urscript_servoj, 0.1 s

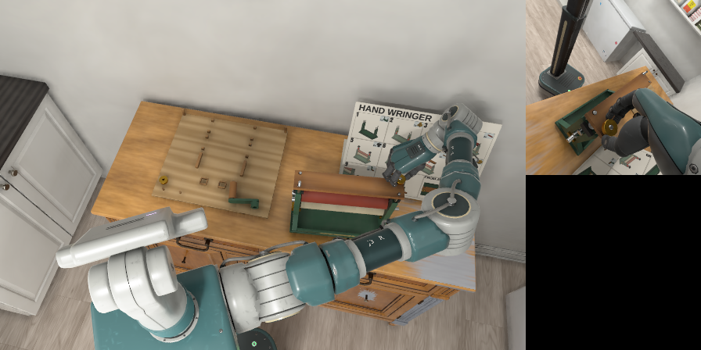R joints 14 92 -35 56 -47 96 51, 300 -609 258, 1 0 -100, 2 100 0, 25, tips 14 24 125, 24 64 126, 7 64 126, -10 40 66, -21 39 60. Torso joints 881. Base. Camera -107 -113 1256, 47 -13 -88, -30 -95 -2
servoj([0.2429, 1.6013, -0.6072, 0.9705, -0.8259, 1.6805, 0.8921])
rq_move(187)
set_thumb([0.014, 0.024, 0.125])
set_index([0.024, 0.064, 0.126])
set_middle([0.007, 0.064, 0.126])
set_ring([-0.010, 0.040, 0.066])
set_little([-0.021, 0.039, 0.060])
set_torso([0.881])
set_base([0.000, 0.000, 0.0000])

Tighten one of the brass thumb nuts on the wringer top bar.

servoj([0.2067, 1.6562, -0.6780, 0.9996, -0.6887, 1.5830, 0.9431])
rq_move(229)
set_thumb([0.015, 0.031, 0.123])
set_index([0.023, 0.060, 0.125])
set_middle([0.007, 0.062, 0.125])
set_little([-0.021, 0.039, 0.059])
set_base([0.000, 0.000, 0.0001])
